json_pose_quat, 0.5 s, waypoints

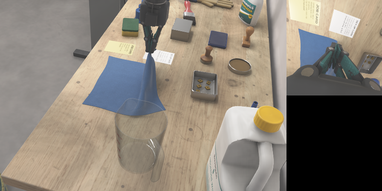R 871 -336 95, 0 -1 -100, 71 -70 1, 2. Camera 391 -1044 646, 41 62 -67, 87 -49 7
{"arm": {"position": [0.871, -0.336, 0.095], "rotation": [0.006, 0.923, 0.386, 0.000], "gripper": 0.002}}

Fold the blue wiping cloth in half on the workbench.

{"arm": {"position": [0.855, -0.320, 0.097], "rotation": [0.003, 0.921, 0.389, -0.002], "gripper": 0.001}}
